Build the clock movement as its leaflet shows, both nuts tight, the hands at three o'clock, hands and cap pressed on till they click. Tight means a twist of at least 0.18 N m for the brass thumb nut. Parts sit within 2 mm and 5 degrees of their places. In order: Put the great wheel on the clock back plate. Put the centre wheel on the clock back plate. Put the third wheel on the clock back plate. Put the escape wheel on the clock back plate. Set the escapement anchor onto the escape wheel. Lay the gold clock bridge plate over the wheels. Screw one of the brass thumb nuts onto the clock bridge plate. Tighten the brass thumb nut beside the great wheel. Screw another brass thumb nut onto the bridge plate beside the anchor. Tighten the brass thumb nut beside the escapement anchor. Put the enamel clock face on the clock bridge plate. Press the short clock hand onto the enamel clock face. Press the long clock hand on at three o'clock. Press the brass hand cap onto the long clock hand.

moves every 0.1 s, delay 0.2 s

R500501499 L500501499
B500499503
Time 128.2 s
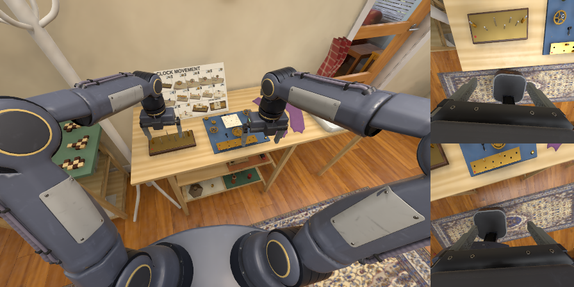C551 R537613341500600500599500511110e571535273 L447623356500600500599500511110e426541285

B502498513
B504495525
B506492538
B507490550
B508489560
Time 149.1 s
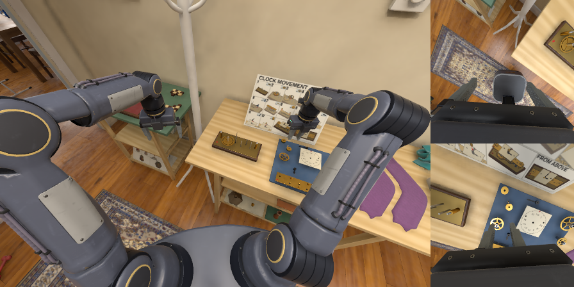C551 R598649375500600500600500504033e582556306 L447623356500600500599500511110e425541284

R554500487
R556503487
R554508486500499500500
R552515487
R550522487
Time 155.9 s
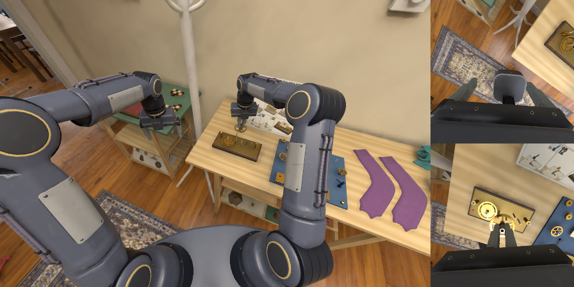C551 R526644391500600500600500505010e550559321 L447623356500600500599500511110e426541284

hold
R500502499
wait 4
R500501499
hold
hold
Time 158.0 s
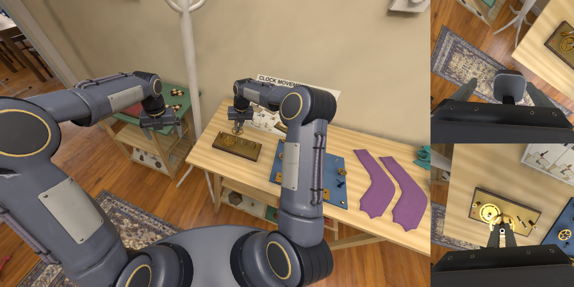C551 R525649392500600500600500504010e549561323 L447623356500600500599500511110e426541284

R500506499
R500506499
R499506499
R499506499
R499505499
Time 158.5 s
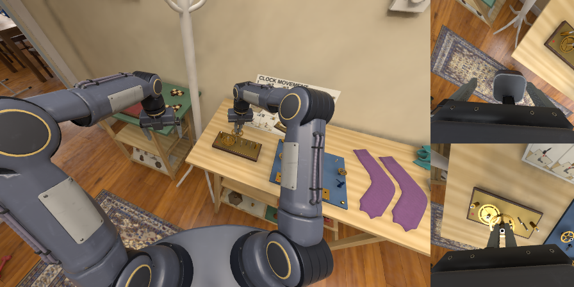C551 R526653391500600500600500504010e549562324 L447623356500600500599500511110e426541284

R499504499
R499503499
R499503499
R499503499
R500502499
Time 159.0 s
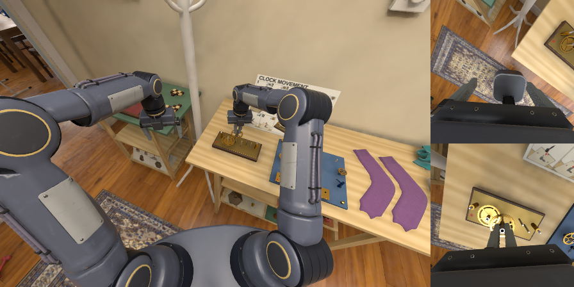C551 R525655392500600500600500504010e549563325 L447623356500600500599500511110e426541284

hold
hold
hold
R499508499
R500516499
R500524499
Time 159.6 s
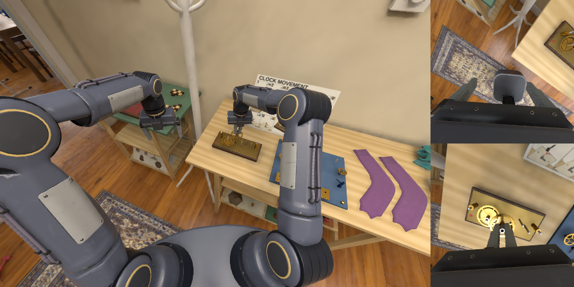C551 R525656392500600500600500504010e549564325 L447623356500600500599500511110e426541284

R500525498
R500523498
R499518499
R499511499
R499506499
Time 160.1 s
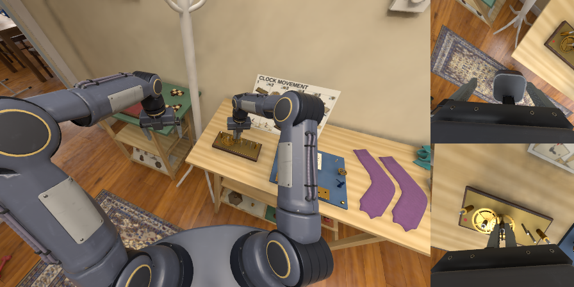C551 R526668392499600500600501504010e548569328 L447623356500600500599500511110e426541284

hold
hold
hold
R500501499500500500514
hold
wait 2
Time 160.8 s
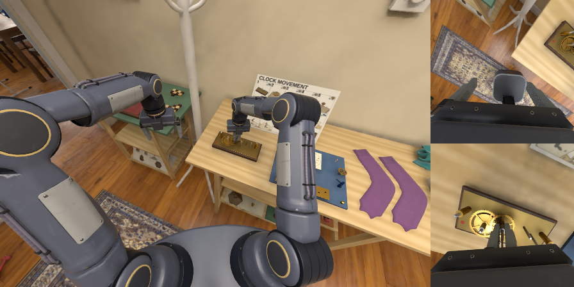C551 R525670392500600500600500504010e548569329 L447623356500600500599500511110e426541284

hold
hold
R499496499
R498489499
R498476499e504491494
R499463500
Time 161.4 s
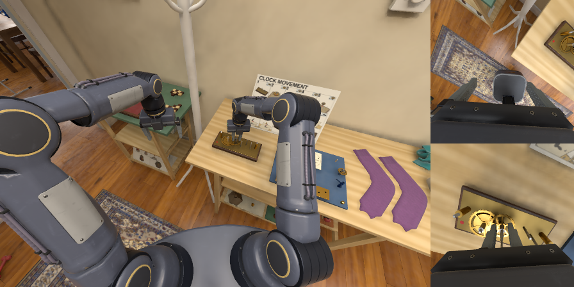C551 R526669392500600500600500504024e548568328 L447623356500600500599500511110e426541284

R502459499
R504464497
R513477492500500500508
R526489487
R539497482
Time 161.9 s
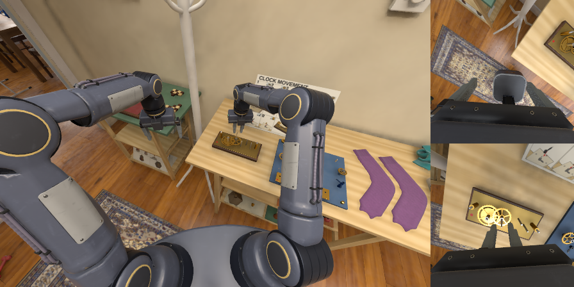C551 R526652392500600500600500504024e550562324 L447623356500600500599500511110e426541284

R546500480500501499500
R549500478
R551500477500501500500
R552502477
R552506478
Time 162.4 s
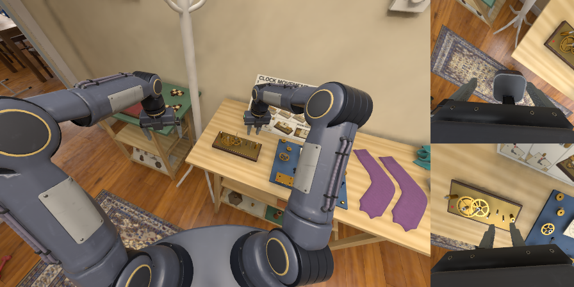C551 R549649382500600501600500503032e564553313 L447623356500600500599500511110e426541284

R550512479499501500500
R547519479
R543526480
R538531483
R529529486500501499500
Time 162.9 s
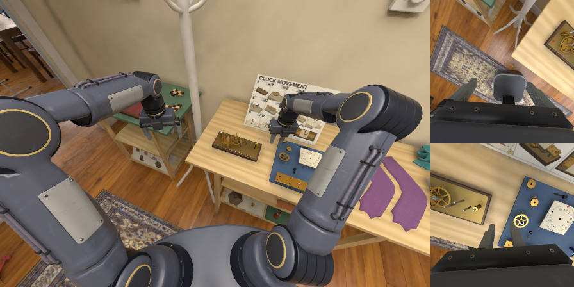C551 R575656371499600500600501502032e576553307 L447623356500600500599500511110e426541284

R517522490
R507512495
R502506498
hold
hold
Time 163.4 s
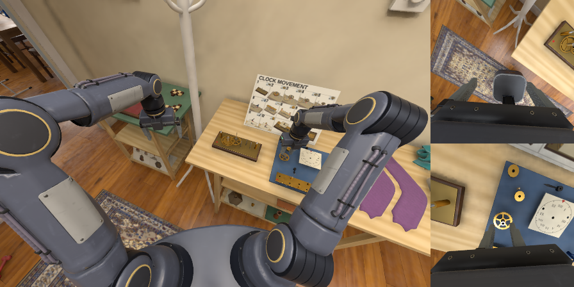C551 R586667366500600500600500501032e579556308 L447623356500600500599500511110e425541284

hold
R500504500
R500509500
R500513499
R500514499501500500500
R499511499
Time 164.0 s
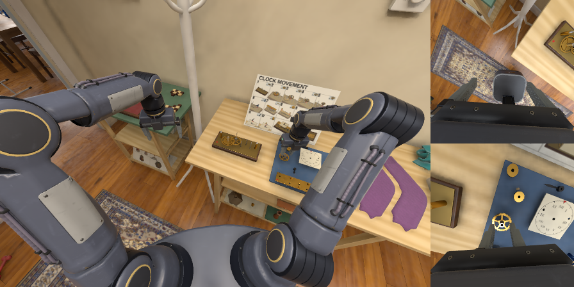C551 R586669367500600500600500501032e580558310 L447623356500600500599500511110e425541284

R499507499
R499503499
hold
hold
R499500499500500500468
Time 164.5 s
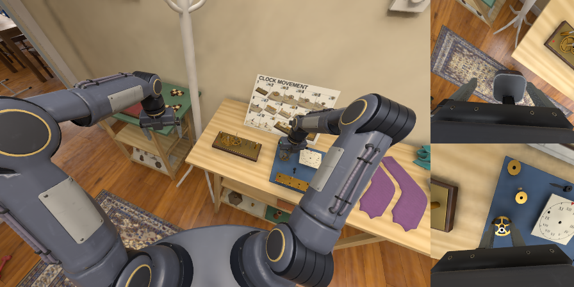C551 R586673367500600500600500501032e580560311 L447623356500600500599500511110e425541284

hold
hold
hold
hold
hold
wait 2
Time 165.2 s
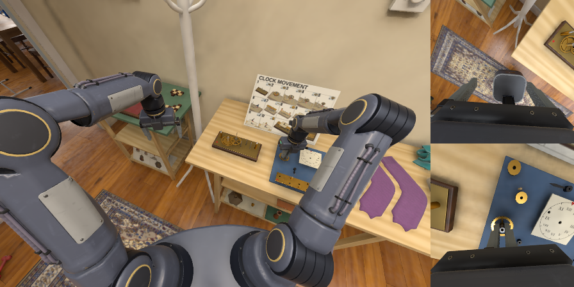C551 R586673367500600500600500501010e580560311 L447623356500600500599500511110e425541284

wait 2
R499493500
R499484500
R496470500
R492460501
R483456505500499500500
R474457509
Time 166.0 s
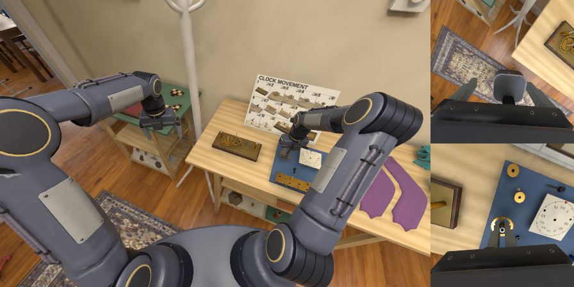C551 R586667367500600500600500501010e579556308 L447623356500600500599500511110e425541284

R465462511500498500500
R459469512500498500500
R455480514500498500500
R453487516500498500500
R450494516500498500500
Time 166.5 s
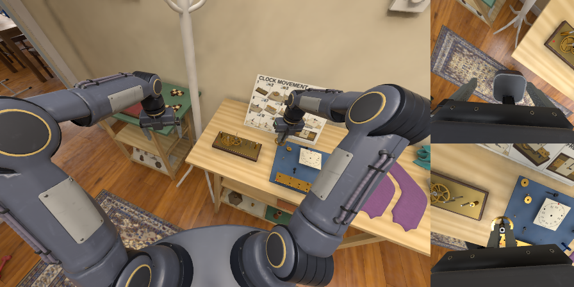C551 R569645373500600500600500504010e571549304 L447623356500600500599500511110e426541284

R448497516500498500500
R448500514500498500500e481510519
R450501513500498500500
R459508511500498500500
R469516509
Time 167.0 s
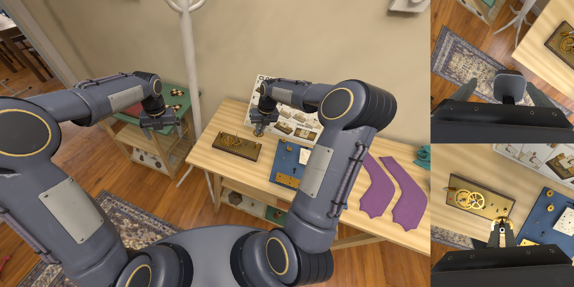C551 R543642381500600500600500508010e561552313 L447623356500600500599500511110e426541284

R481525505501499500500
R492527501
R498522498
R499515499
R499508499
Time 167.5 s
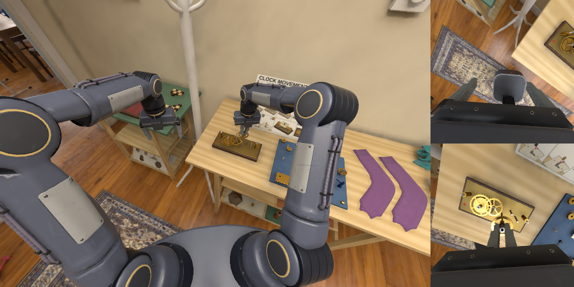C551 R532652385500600500600500509010e555557319 L447623356500600500599500511110e426541284

hold
hold
R500501498
hold
R500502498
R500503499
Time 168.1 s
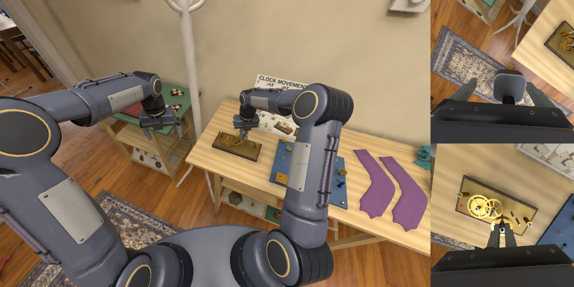C551 R532656385500600500600500509010e555558320 L447623356500600500599500511110e426541284

R500504499
R499504499
R499504498
R499505498
R499507499
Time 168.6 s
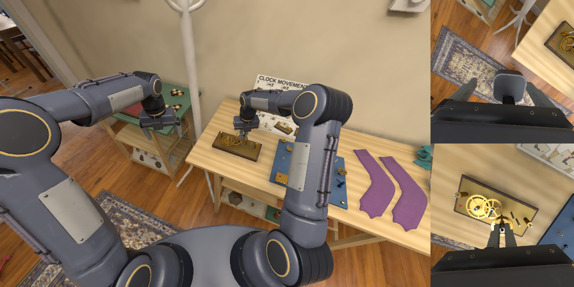C551 R532657384500600500600500509010e555559320 L447623356500600500599500511110e426541284

R499509499
R499500499
hold
hold
hold
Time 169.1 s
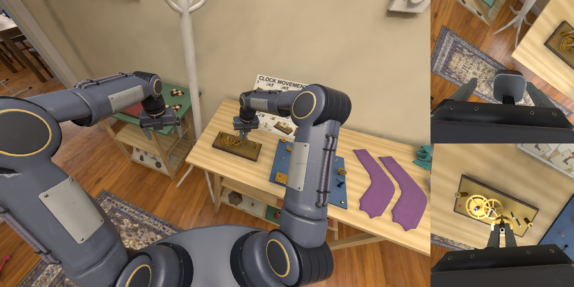C551 R532657385500600501600500509010e555559321 L447623356500600500599500511110e426541284

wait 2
R499501499
R498501500
R498501499
hold
R499501497
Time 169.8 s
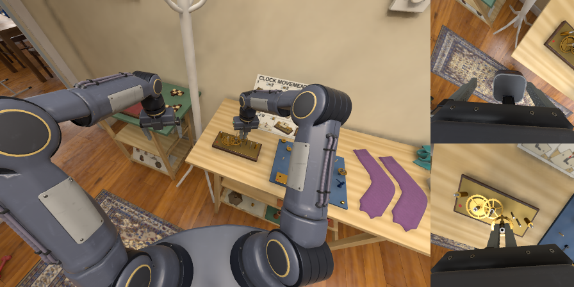C551 R532657385500600500600500509010e555559321 L447623356500600500599500511110e426541284

R500502497
R501502498499500501500
R501502499
R501502500499500500500
hold
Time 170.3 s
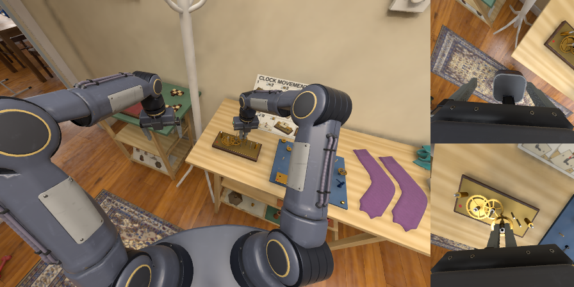C551 R532657385500600501600500510010e555559321 L447623356500600500599500511110e426541284

R499501499
hold
hold
hold
R500501499
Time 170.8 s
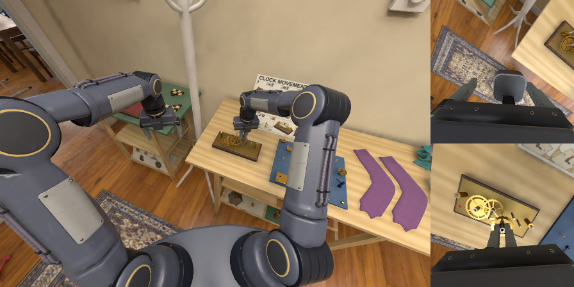C551 R532658385500600500600500509010e555560321 L447623356500600500599500511110e426541284

R500502498
R500505498
R500506499
R500507499
R500506499
R499506499
R499506499
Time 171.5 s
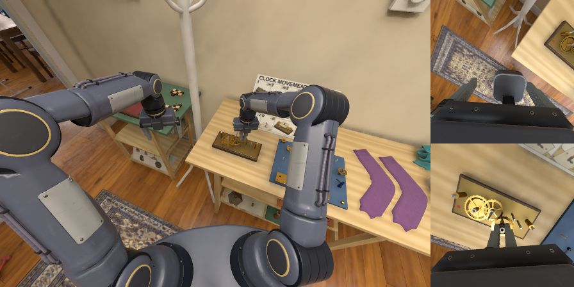C551 R532660385499600500600501510010e555561322 L447623356500600500599500511110e426541284

R500506499
R500506499
R500506499
R500507499
R500506499
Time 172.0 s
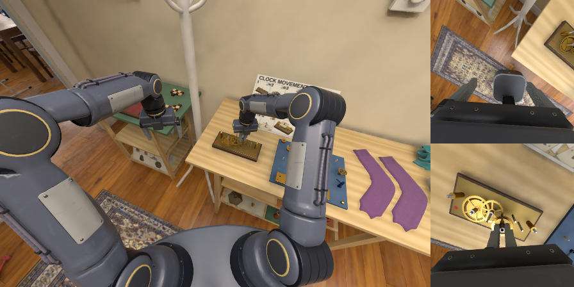C551 R532663385499600500600501510010e555562323 L447623356500600500599500511110e426541284

R499506499
R499506499
R499506499
R499506499
R499506499
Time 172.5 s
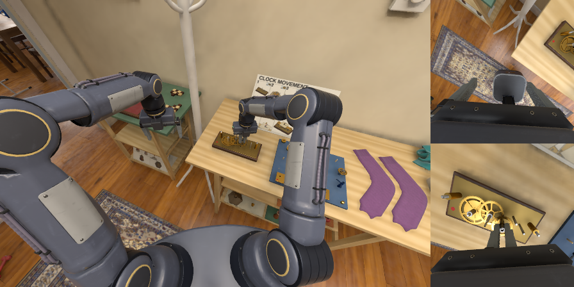C551 R532666385500600500600500510010e555563324 L447623356500600500599500511110e426541284

R499504498
R499502498
hold
hold
R499501499500500500514
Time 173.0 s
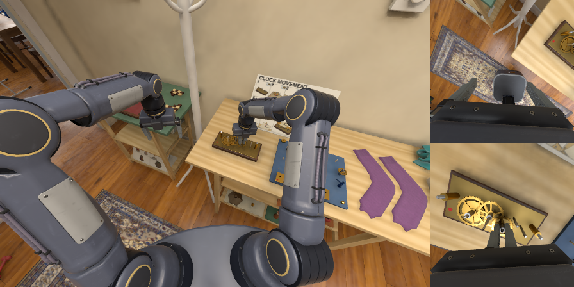C551 R532669385500600500600500509010e554564325 L447623356500600500599500511110e426541284

R499501499500500500511
hold
hold
hold
hold
R499496499
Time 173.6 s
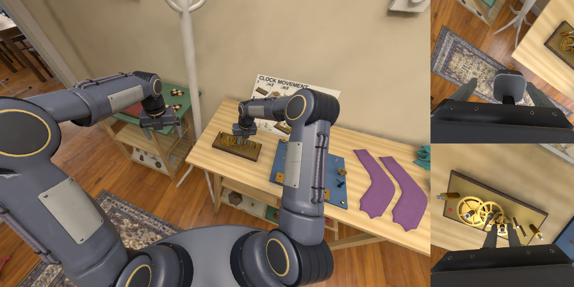C551 R532669385500600500600500510021e554564325 L447623356500600500599500511110e426541284

R499489499
R499477499
R500463499
R502458498
R505464497500501500500
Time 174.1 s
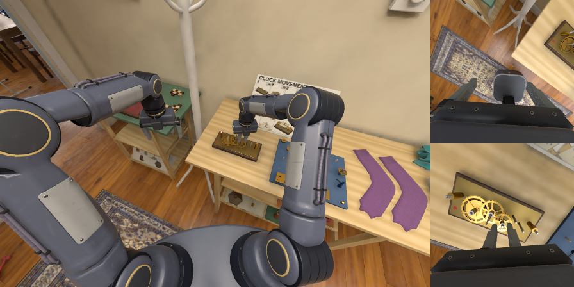C551 R532660385500600500600500509021e555560321 L447623356500600500599500511110e426541284

R514478494500503500511
R528491489500505500500
R541499484500508500500
R547501482500509500500
R551501481499510499500
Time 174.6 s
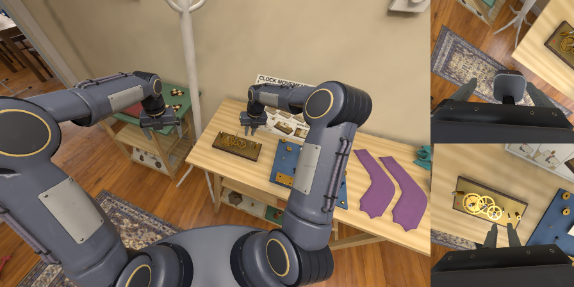C551 R543649381499600501600501502032e561553314 L447623356500600500599500511110e426541284

R552501482500510499500
R553501482500510500500
R553500482500510500500
R553499481500510500500
R552499480500510500500
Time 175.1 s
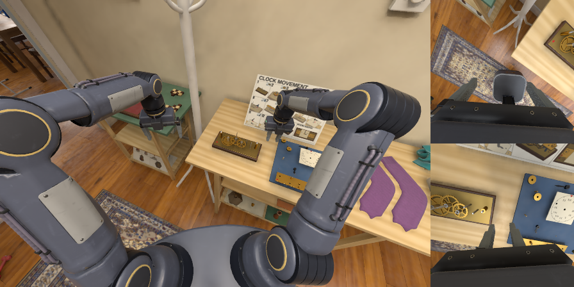C551 R571649372500600500599500484032e572550305 L447623356500600500599500511110e426541284

R552499480500510500500
R554499480500511499500
R554499481500510499500
R552499481500510500500
R552500481500510500500
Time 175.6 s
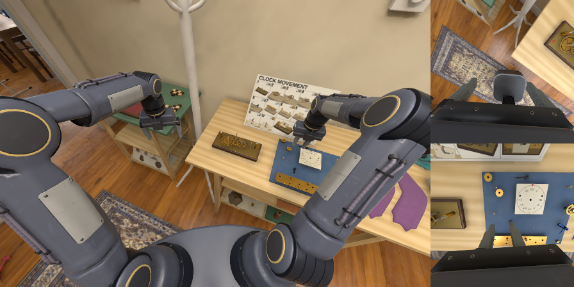C551 R599649363500600501594500466032e580549298 L447623356500600500599500511110e425541284

R551501480500510500500
R550503481500510500500
R551506481500510499500
R549513483500510499500
R548520484500509500500
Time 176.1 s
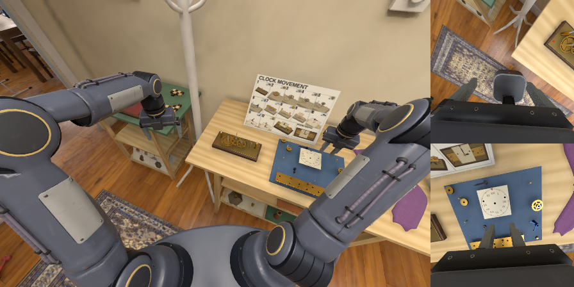C551 R626650353500600500586501450032e588553296 L447623356500600500599500511110e425541284

R543527485500508500500
R538532485500508499500
R528530487500506499500
R516521492500503499500
R507512496
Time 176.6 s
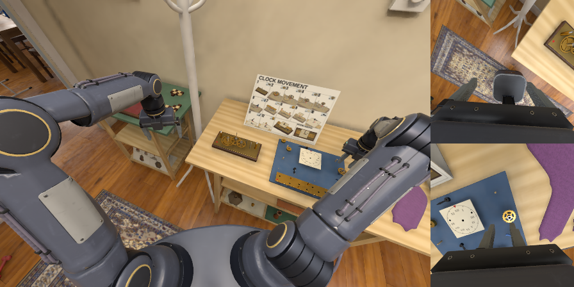C551 R648663346500600500578500438032e598565300 L446623356500600500599500511110e425541284

R502505499
hold
hold
hold
R500503499
R501506498
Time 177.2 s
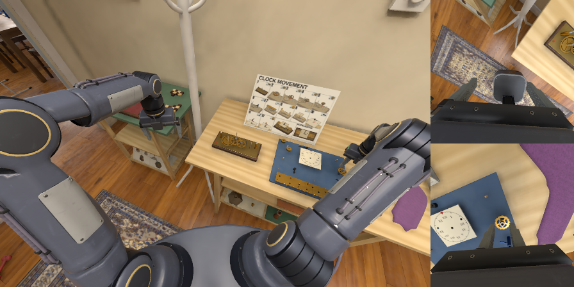C551 R650667345500600500578500437032e600567301 L446623356500600500599500511110e425541284

R501511498
R500513499
R499510499
R499506499
hold
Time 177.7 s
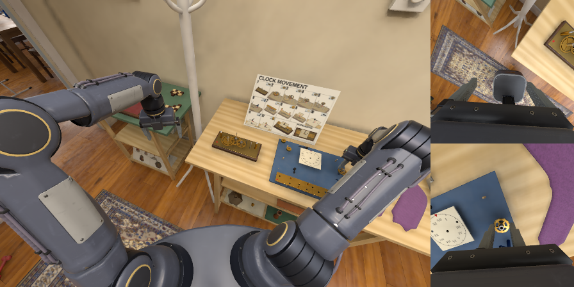C551 R650671345500600500578500437032e601570302 L447623356500600500599500511110e425541284

hold
hold
R499500499500500501468
hold
R499500499
hold
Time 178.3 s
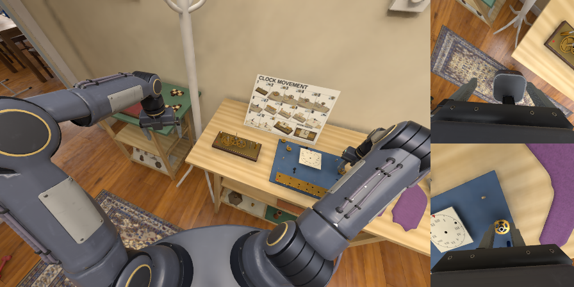C551 R650672345500600500578500437032e601570302 L447623356500600500599500511110e425541284

hold
hold
hold
hold
R500492499
R499482499
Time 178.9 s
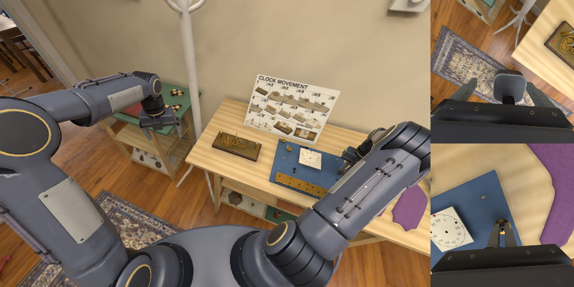C551 R650672345499600500578501437010e601570302 L447623356500600500599500511110e425541284

R499466499
R496454500
R489449502
R479452506500501500500
R467462511
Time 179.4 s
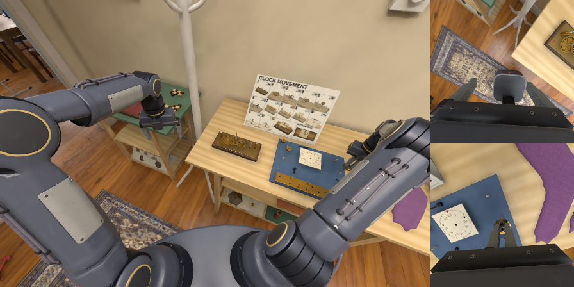C551 R649656345500600500578500437010e596561298 L446623356500600500599500511110e425541284

R457472515
R451484519500500500500e482484496
R448492521
R446499521
R446502520
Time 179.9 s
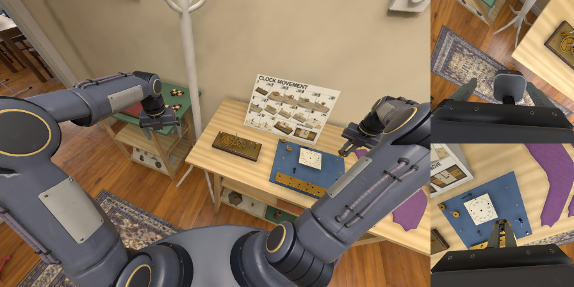C551 R630641353500600500577500436010e586551295 L447623356500600500599500511110e425541284

R446502519500501500500
R446501519
R446500519
R447499519
R445499520501501501500
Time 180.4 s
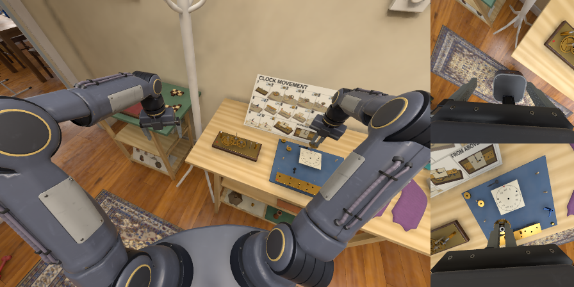C551 R604641363500600500576500435010e579548297 L447623356500600500599500511110e425541284

R445499519
R447500518
R446500519500500500500
R445500520
R446500521
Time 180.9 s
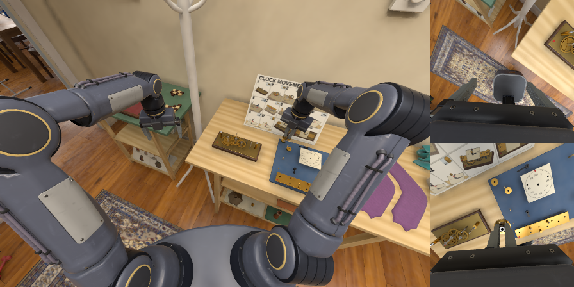C551 R577641373500600500576501435010e571548303 L447623356500600500599500511110e426541284

R447502521
R449504520500501500500
R456509516
R467515511
R479523506
